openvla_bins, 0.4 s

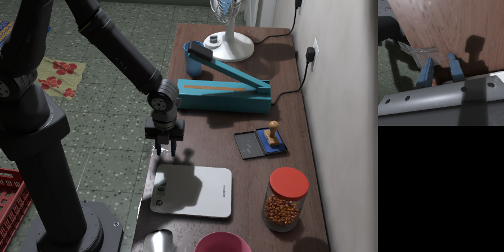R -70 78 1246, -1 72 70, 100 7 -6, 33. Camera 1759, 0 -72 -70

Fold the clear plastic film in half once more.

132 127 129 128 121 122 77
